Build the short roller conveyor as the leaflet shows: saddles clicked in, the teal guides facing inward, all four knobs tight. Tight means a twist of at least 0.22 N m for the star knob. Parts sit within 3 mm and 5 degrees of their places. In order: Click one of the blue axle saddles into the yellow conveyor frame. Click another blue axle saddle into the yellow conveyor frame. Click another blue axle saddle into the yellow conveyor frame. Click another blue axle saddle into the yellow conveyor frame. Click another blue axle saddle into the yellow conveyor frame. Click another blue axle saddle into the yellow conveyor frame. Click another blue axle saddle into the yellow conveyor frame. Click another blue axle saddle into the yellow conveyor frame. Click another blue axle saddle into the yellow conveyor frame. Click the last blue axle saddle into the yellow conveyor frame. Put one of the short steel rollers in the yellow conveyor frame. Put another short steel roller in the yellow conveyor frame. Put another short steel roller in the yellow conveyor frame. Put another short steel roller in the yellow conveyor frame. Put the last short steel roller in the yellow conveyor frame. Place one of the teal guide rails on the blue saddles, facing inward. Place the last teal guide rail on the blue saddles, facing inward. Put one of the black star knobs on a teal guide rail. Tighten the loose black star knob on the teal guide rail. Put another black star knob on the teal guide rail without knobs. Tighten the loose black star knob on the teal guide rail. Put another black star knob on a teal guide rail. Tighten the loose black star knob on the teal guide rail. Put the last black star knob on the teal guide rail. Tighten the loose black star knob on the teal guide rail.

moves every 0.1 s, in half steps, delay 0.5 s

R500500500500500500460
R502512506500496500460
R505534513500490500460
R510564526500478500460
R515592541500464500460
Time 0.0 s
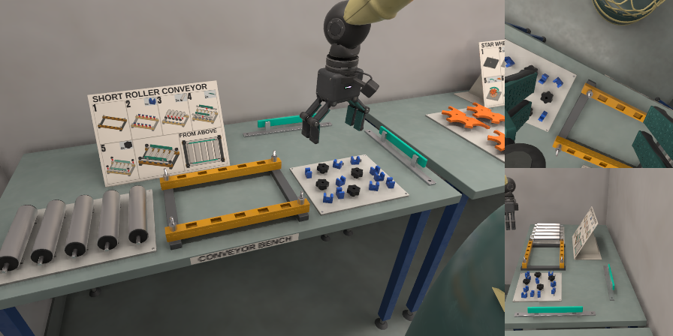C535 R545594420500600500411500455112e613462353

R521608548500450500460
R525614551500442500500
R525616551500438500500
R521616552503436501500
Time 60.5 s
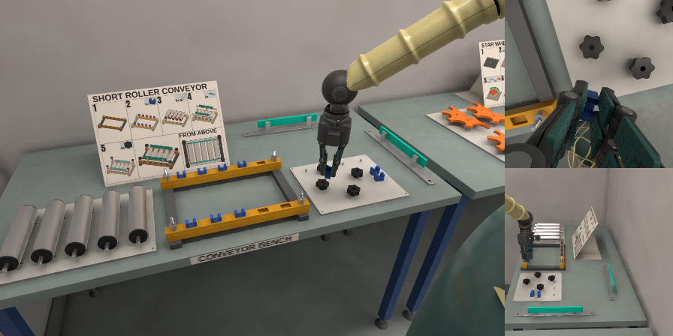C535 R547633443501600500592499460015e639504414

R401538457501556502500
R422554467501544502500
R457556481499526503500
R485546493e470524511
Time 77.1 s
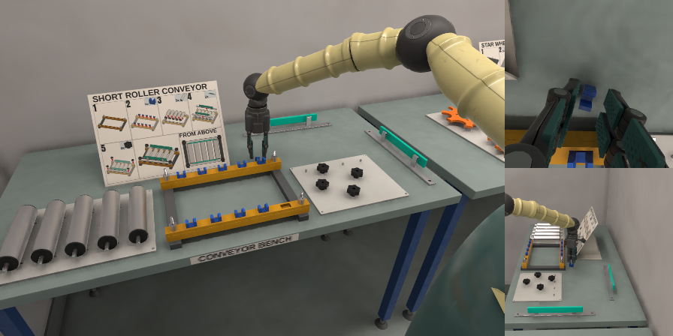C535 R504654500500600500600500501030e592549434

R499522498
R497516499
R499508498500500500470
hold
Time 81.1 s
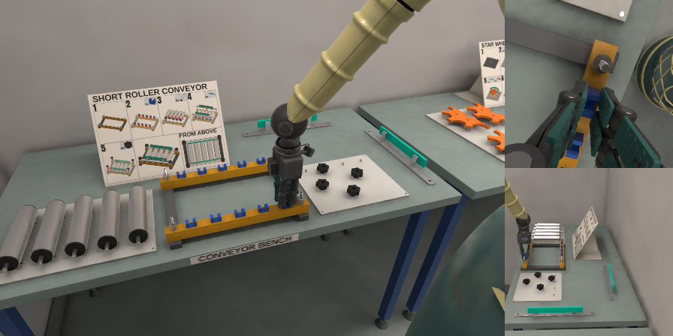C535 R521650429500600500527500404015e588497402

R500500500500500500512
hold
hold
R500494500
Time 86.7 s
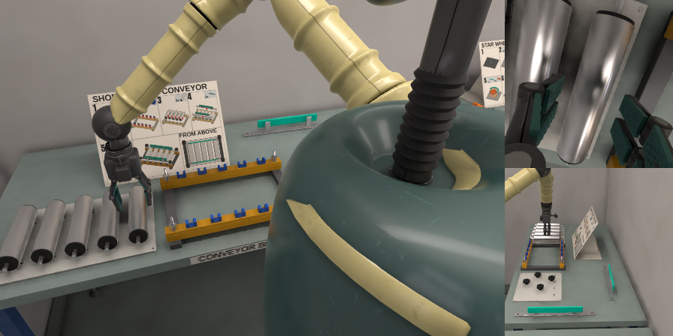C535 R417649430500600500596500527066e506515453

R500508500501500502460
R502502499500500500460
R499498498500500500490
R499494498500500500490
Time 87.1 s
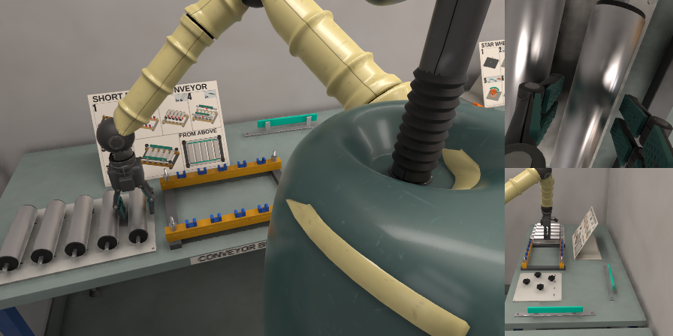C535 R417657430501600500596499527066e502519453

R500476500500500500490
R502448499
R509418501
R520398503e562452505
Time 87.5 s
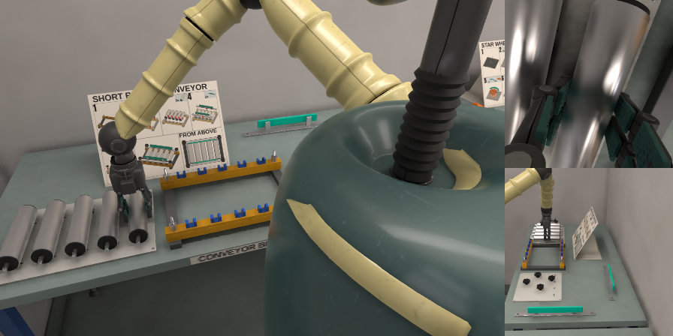C535 R417658430500600500596500527049e502519453

R548396510
R578410521
R603438526
R619468529
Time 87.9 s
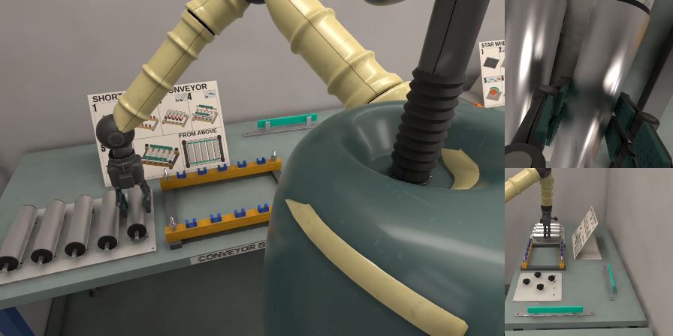C535 R417652430500600500596500527049e504516453

R627486533
R630492536e623486528
R632494535499502498500
R631494533
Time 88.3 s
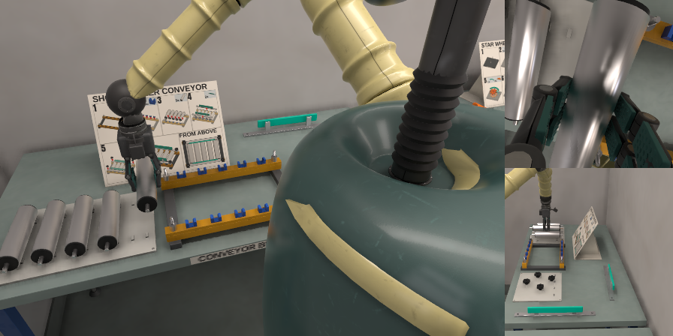C535 R433631434499600501596501527049e528502456

R628494530
R625496529
R626496531e636514506
R627498533e642526504
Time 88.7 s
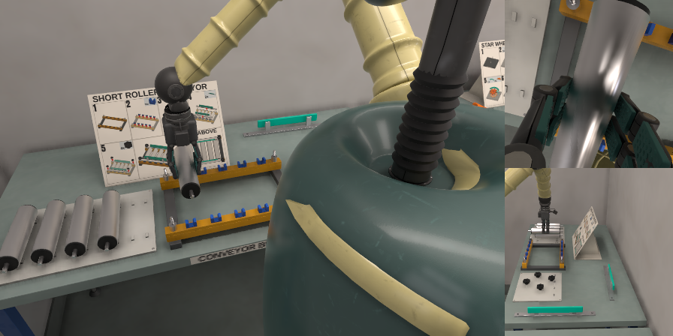C535 R460629442499600500596501527049e554498462

R624510532
R616524528
R584548521
R550568514e516532520
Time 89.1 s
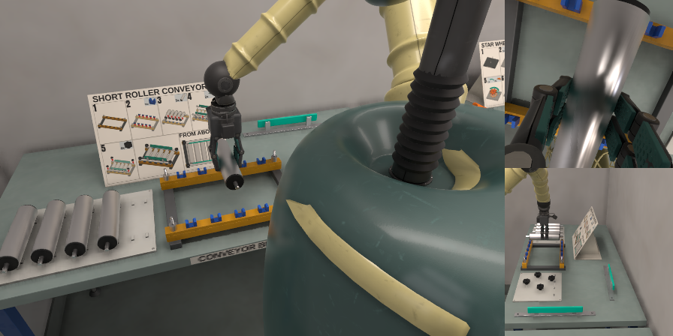C535 R487629450499600500596501527049e583499464

R522566507
R507550502
R504522499
hold
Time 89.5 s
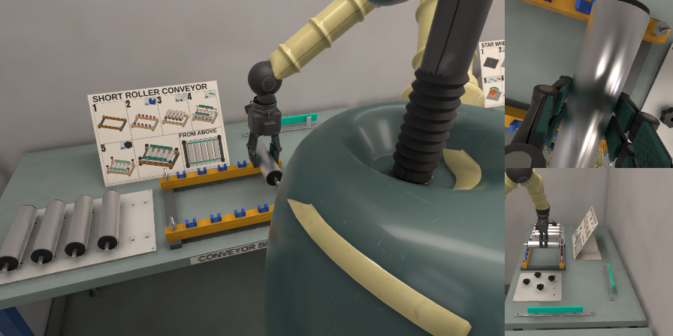C535 R511635456499600500596501527049e608506465

hold
R499498498
hold
R499496496
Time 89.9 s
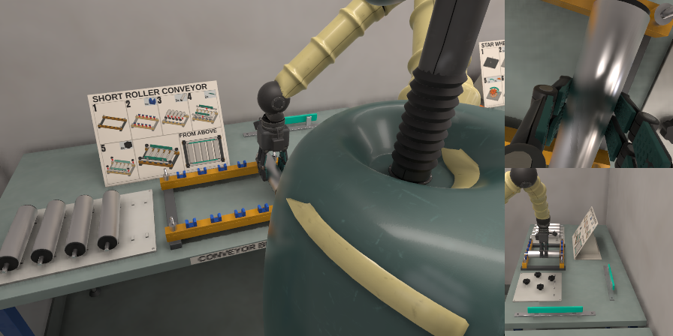C535 R514646457500600500596500526049e604510469

R499498496
R497508497
R497516497
R499520496
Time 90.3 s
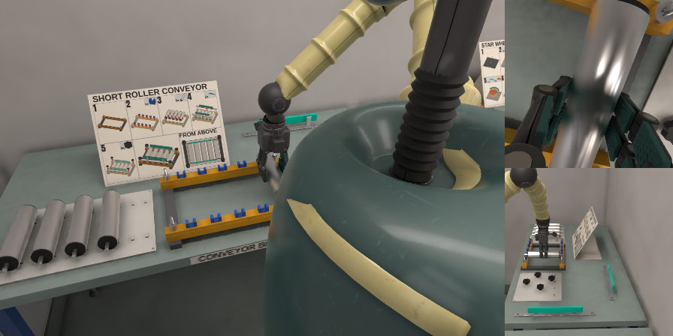C535 R514647457500600500596500526049e604510469

R501520497e490514512
R499516498e491514512
R498512501e491508505
Re494502500
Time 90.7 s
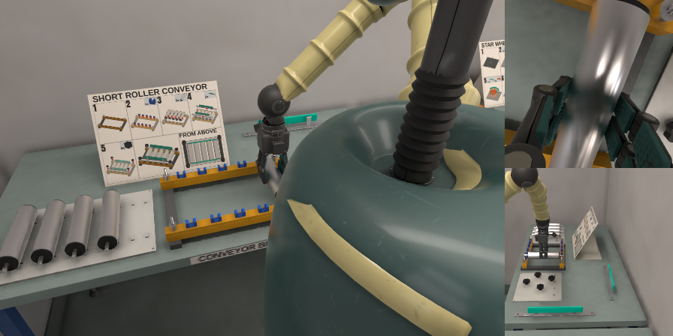C535 R513649457500600500596500526049e601510470

hold
hold
hold
R499504498500500500515
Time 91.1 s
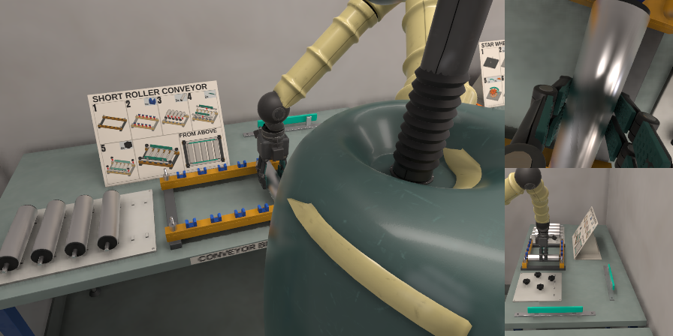C535 R514652457500600500596500527049e599512472

R499504498500500500506
hold
hold
R502494499
R500472500
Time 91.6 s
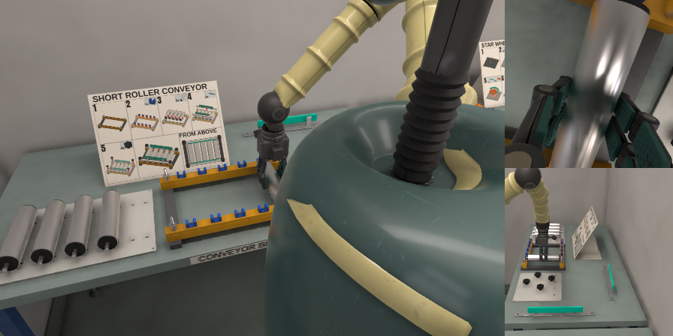C535 R514652457500600500596500527049e599512472

R497444499500500500511
R494410496e551474465
R482390492e551470460
R448400485
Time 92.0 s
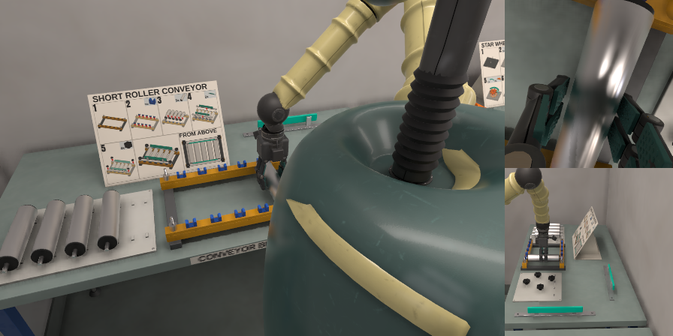C535 R514653457500600500596500527055e599512472

R407426478
R377458472
R367482467
R366494465e355484504
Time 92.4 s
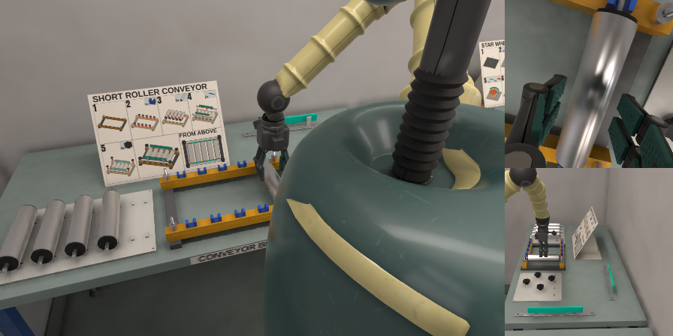C535 R513638456500600500596500527066e608506465

R366498464e360494500
R366504464e364498494
R367506463e369504490
R368506465499502503500e374510486
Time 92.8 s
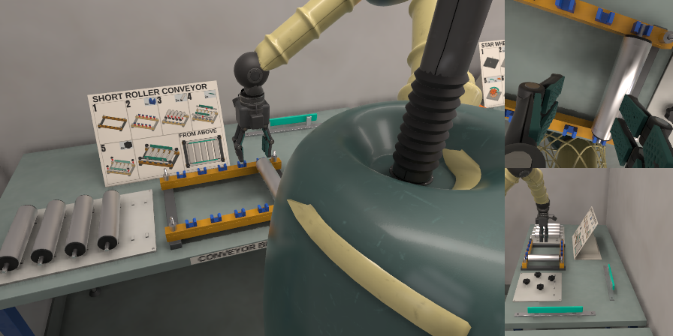C535 R492624451501600501596499527066e586497462

R366504465e377516483
R366502465
R364500466
R362500467
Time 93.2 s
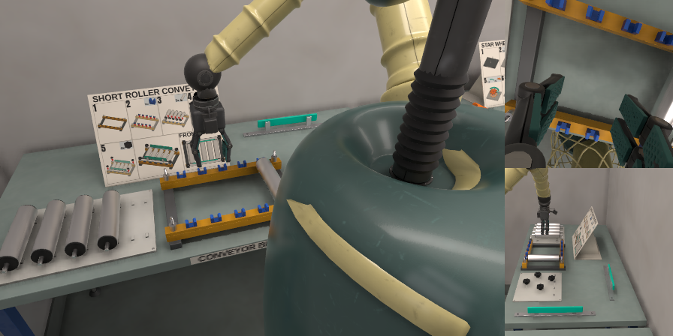C535 R464624443501600500596499527066e556496460

R365504468
R371524468
R383546470e394558477
R413576478e408566487
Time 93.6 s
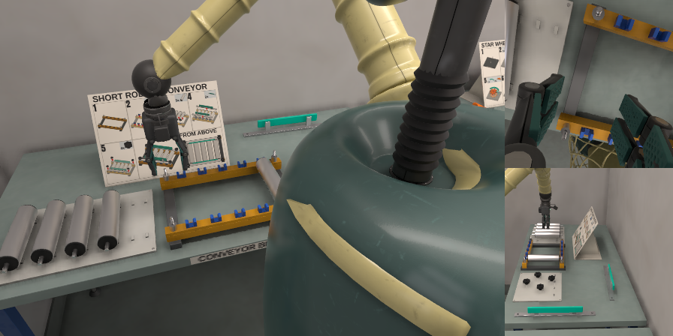C535 R436624435501600500597499526066e529499454

R447598487e429562492
R476588494e453550498
R494562496
R499530498
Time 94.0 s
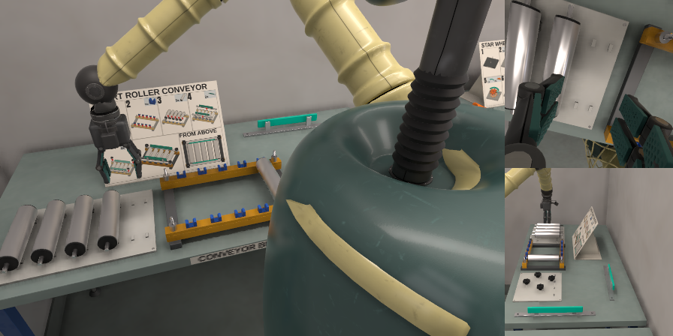C535 R408627428501600500596499526066e505509447

R499510498
hold
hold
R505518496
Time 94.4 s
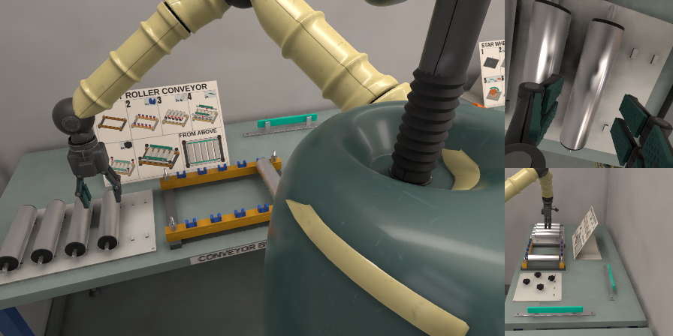C535 R398645425501600500597499526066e494519446

R506536494
R504546494
R499546498
R500534500
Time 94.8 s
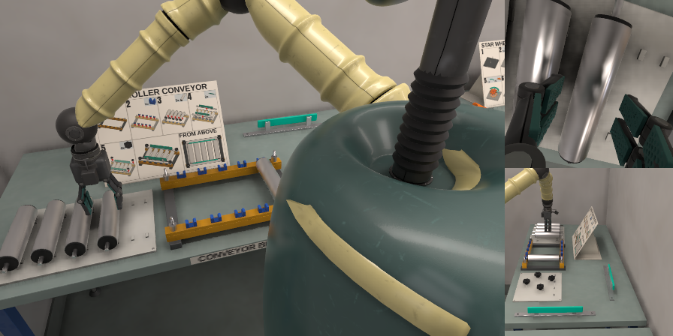C535 R398647425500600500596500526066e494520446

R500518500501500502460
R502508499500500500460
R502502499500500500460
R500500500500500500460
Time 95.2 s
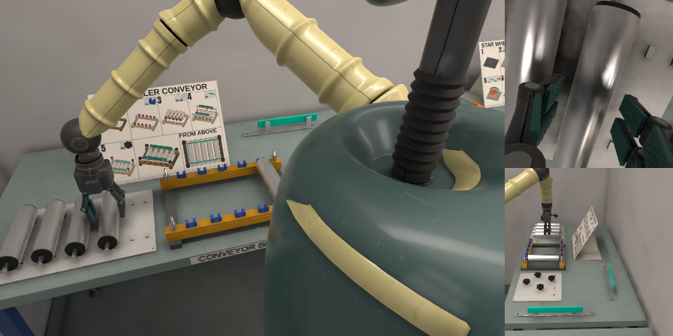C535 R399656424500600500597500526066e490524446

R500496500500500500490
R499478498500500500490
R501450497500500500490
R508414499e537454502
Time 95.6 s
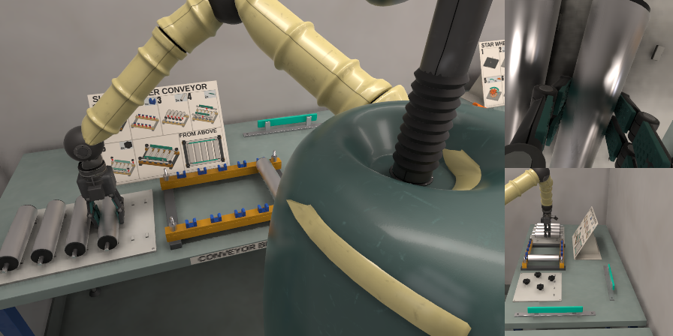C535 R399659424500600500596500526049e490525446

R522390503e555442506
R554392514e579432512
R585408523e597434520
R609440531e606442530
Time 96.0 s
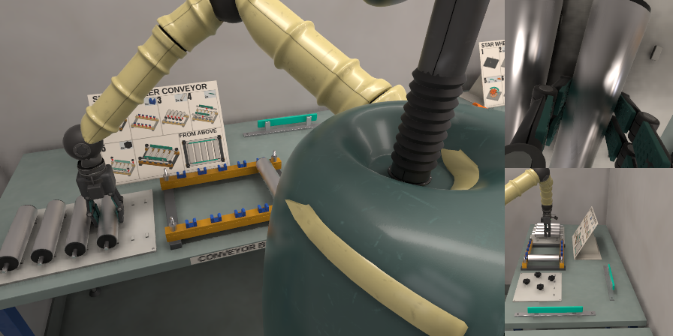C535 R399654424500600500596500527049e491522446

R626472535e606456534
R630494536e605466532
R630498536e606472530
R631498533e609476526
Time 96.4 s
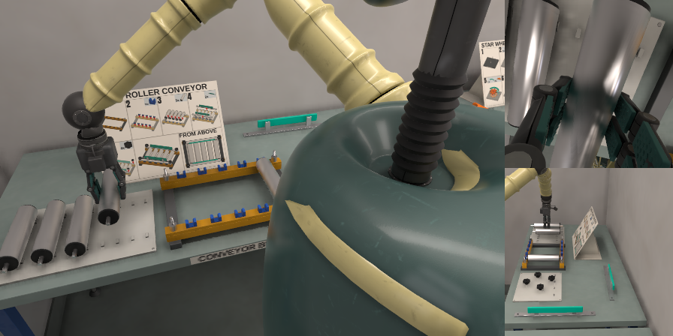C535 R409633427499600500596500527049e508509448

R634496535e615480524
R632496535e618486521
R629496534e621490518
R628498530e622494513
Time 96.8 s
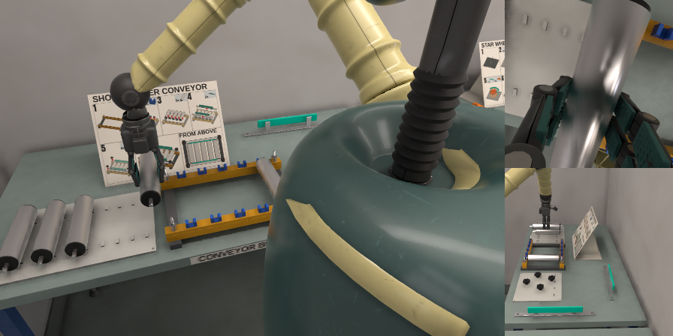C535 R436630435499600500596501527049e531500456

R627500528e620500510
R627510528e620508510
R625524529e613516508
R593550522e564524513
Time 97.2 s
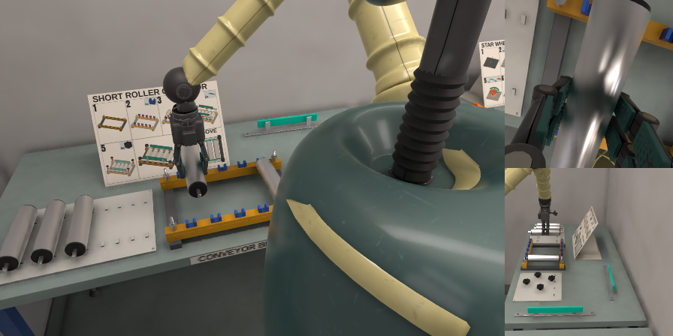C535 R464630443499600500596501527049e557497461

R553568513e504526518
R521564505e472518517
R505544502e471512513
R504518499e483506506
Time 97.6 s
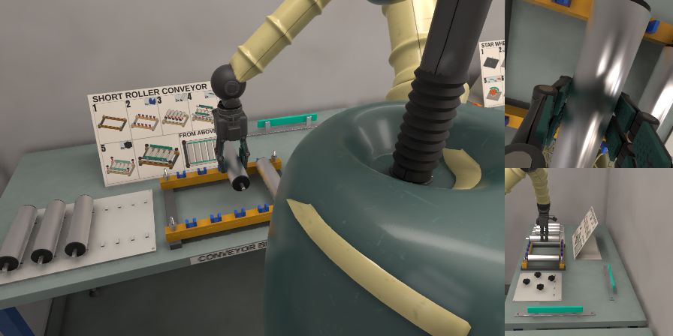C535 R491633450499600500596501527049e583498464

Re496502501
hold
hold
R499498498
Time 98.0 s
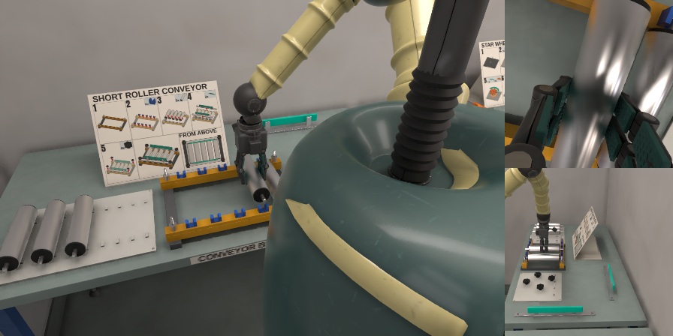C535 R498647452500600500596500527049e581503468

hold
R497496499
R495496498
R495502498
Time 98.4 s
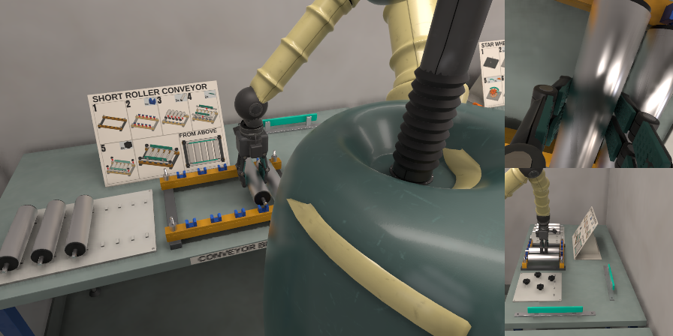C535 R499647452500600500596500527049e580503468

R497508497
R499514498
R500518500
R498518501
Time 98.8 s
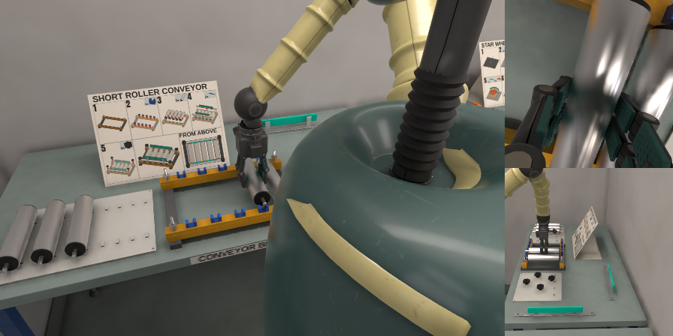C535 R498647452500600500596500527049e580503468

R499516498
R499510498
hold
hold
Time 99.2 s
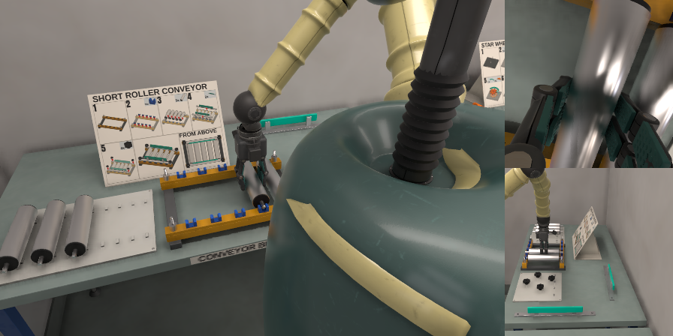C535 R498651452500600500596500527049e576504469

R499502498
R499500498500500500515e504504501
R499500498500500500506e505504502
hold
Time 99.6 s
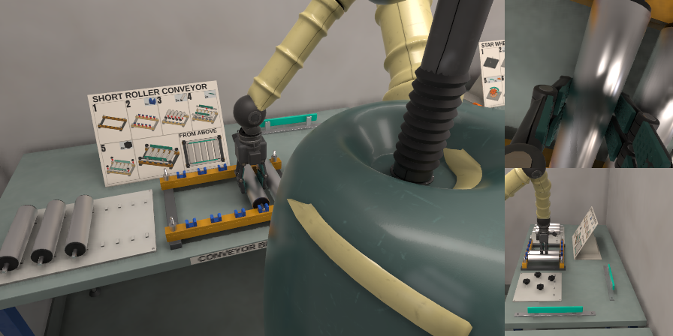C535 R498653452500600500596500527049e574504469

R500498500
R500494500
R499474498
R497448497500500500511
R490416495e548474474
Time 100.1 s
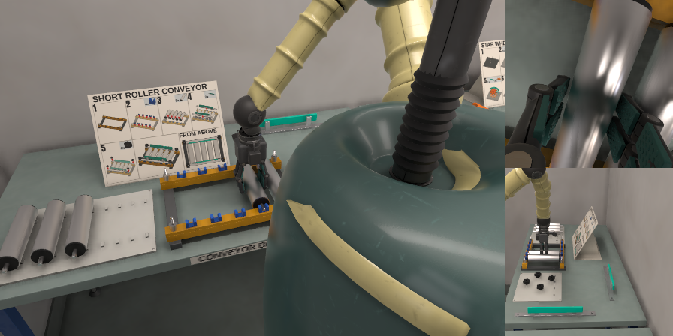C535 R498653452500600500596500527055e575505470

R473398491e543472472
R434414483e487474477
R398444475e424478485
R375476471e384486491
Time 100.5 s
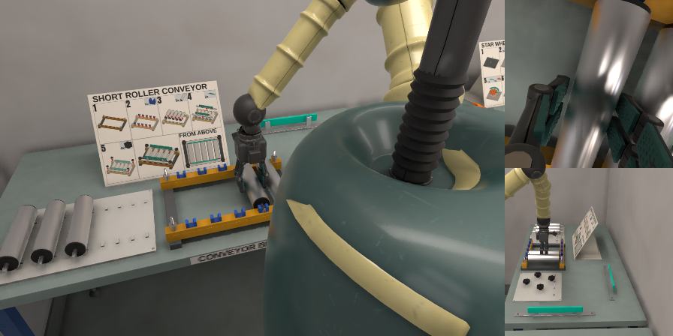C535 R498649452500600500596500527055e579502468

R368494469e369496492
R369500467e369506490
R368498465e376510485
R367500463e379514482
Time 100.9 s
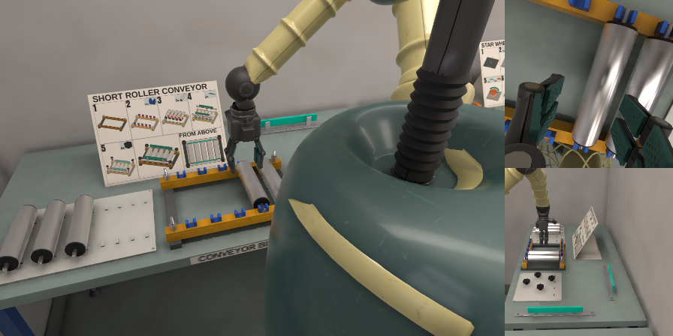C535 R488630449500600500596500527066e577496462

R367504463e382520479
R367502463e387524477
R370502464e393528475
R373502465e396532472
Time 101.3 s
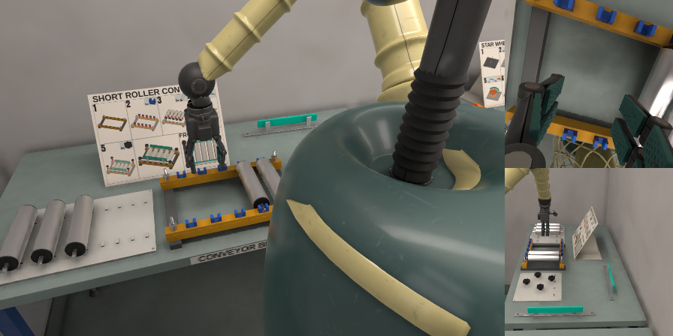C535 R460628442501600500596499527066e549496459

R371504468e397538469
R369502467e399542467
R369502467e400546464
R371516468e399554462
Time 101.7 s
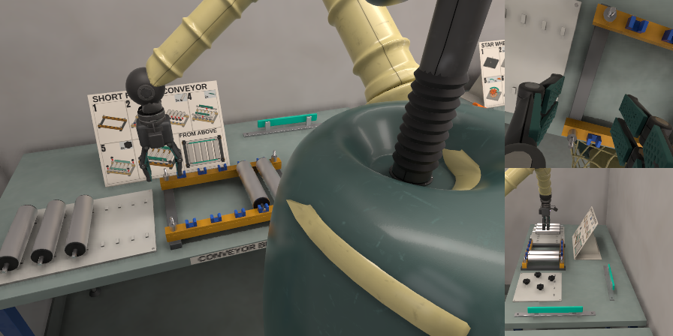C535 R432628434501600500596499527066e524501453

R380536469e401564461
R410568475e417568470
R443586484e436566483
R474576492
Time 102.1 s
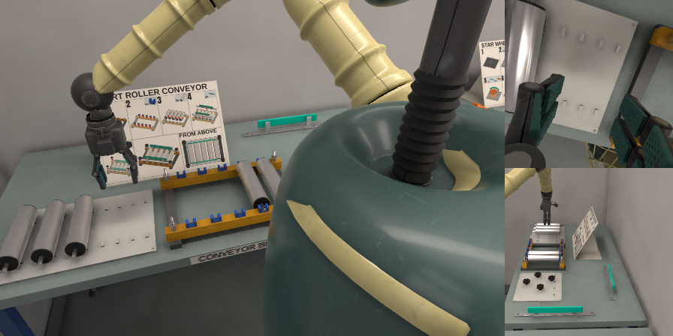C535 R404628426501600500596499527066e502510446

R492554496
R499530498
hold
hold
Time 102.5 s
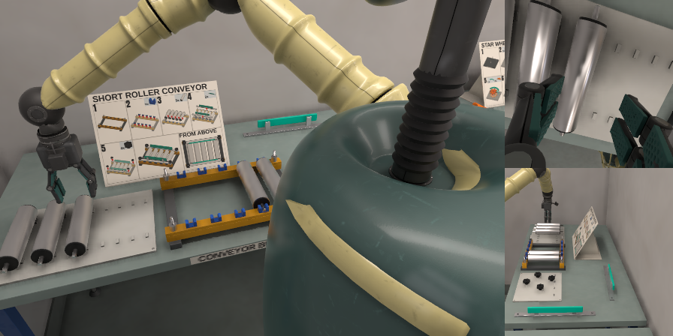C535 R382638420501600500596499527066e484524439

hold
R502518499
R501536497
R501544496
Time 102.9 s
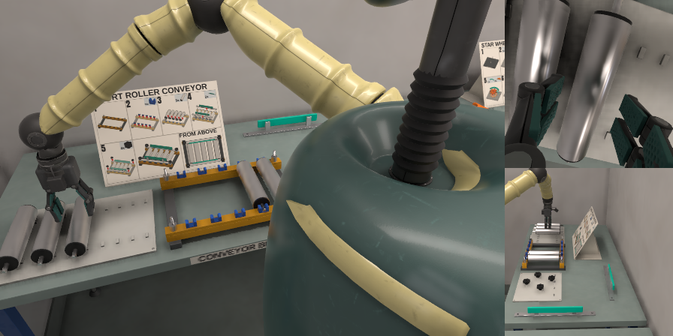C535 R380648419500600500596500527066e481528438

R499538498
R499528498
R502516499500500500460
R502508499500500500460
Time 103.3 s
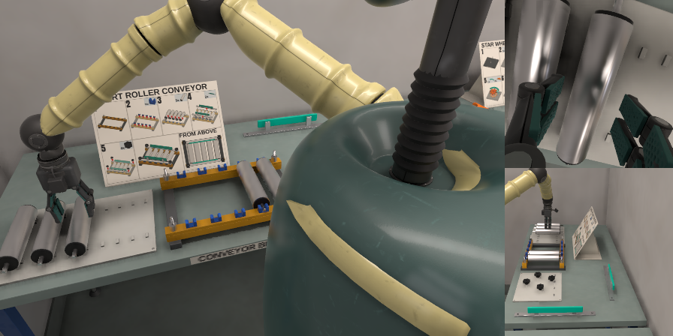C535 R380651419500600500596500527066e480530439

R500502500500500500460
R499498498500500500460
R499498498500500500490
R500498500501500502490
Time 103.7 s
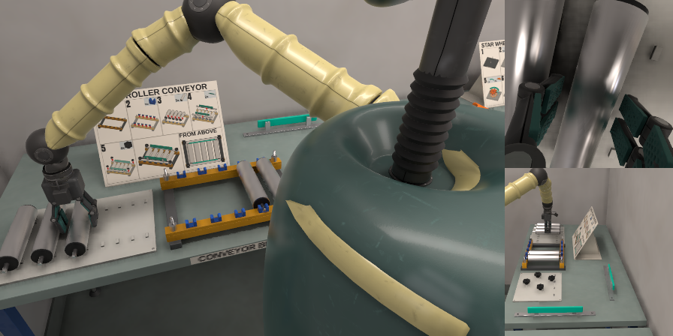C535 R380658419500600500596500527066e478534438

R500494500501500502490
R500474500
R500444500
R509408501e531452504
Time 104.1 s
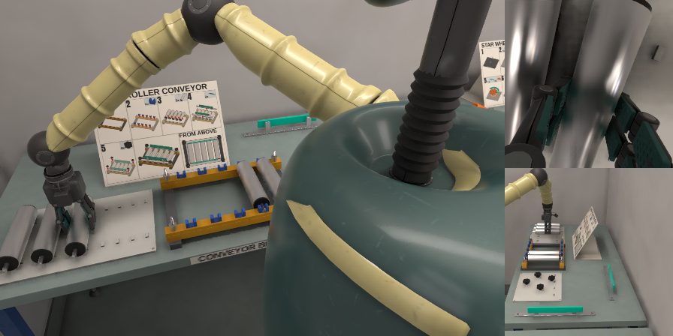C535 R380659419500600500596500527049e478534438

R521384505e548438508
R550384514e567426516
R578400521499500498500
R608434529
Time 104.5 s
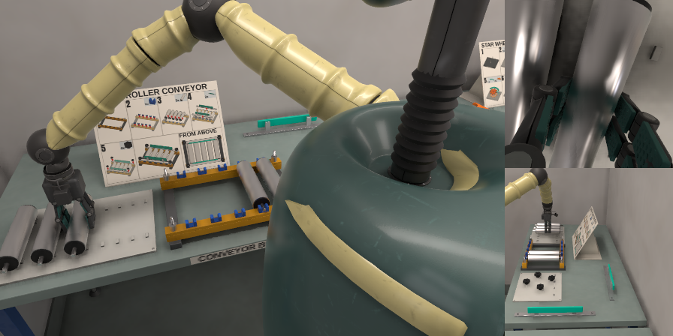C535 R380654419499600500596500527049e480530438

R625468534
R636490534
R638494533e609458542
R638494533e610466541
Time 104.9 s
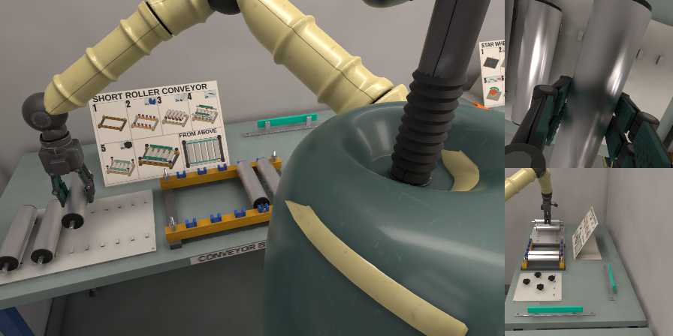C535 R390631422499600500596501527049e494515442

R636494536
R637496538
R640496539
R639496537
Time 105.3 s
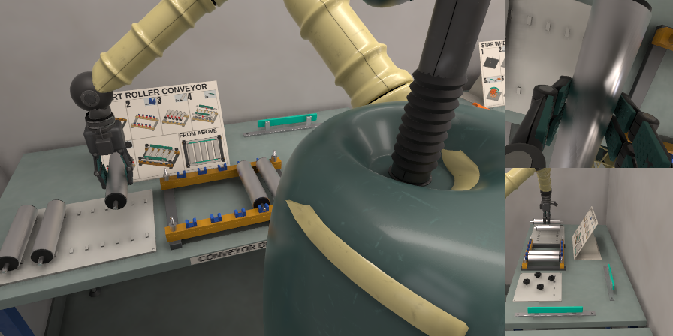C535 R418627429499600500596501527049e517503450

R639498537e628492524
R636512534e623502523
R624530532e605510519
R589560523e549518518
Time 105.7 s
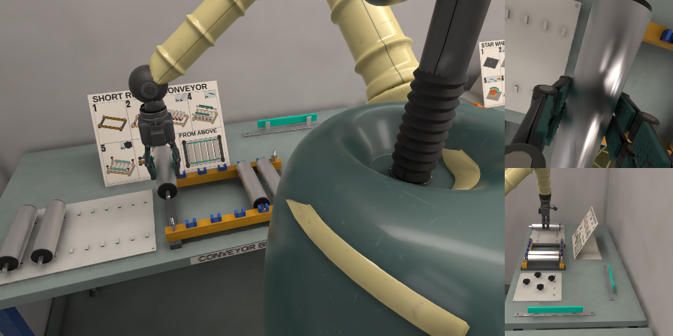C535 R447627438499600500596501527049e542497457

R550580514e490524520
R519576506e464522517
R504552501
R501522497
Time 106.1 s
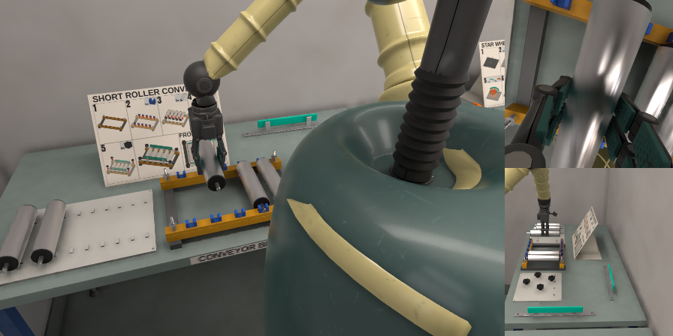C535 R476630446499600500596501527049e568497463

R501504497
hold
hold
R501498497
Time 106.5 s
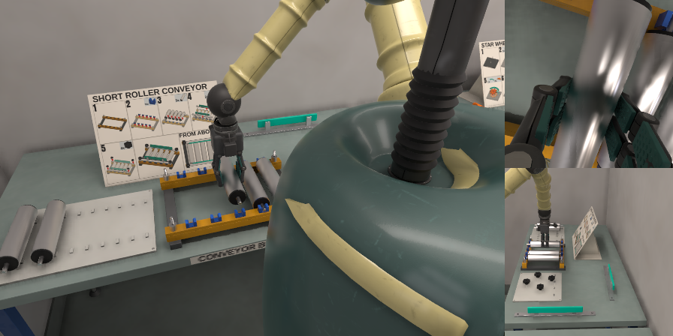C535 R482645448500600500596500527049e564501466

R501500496
R499508496
R499516496
R499522498
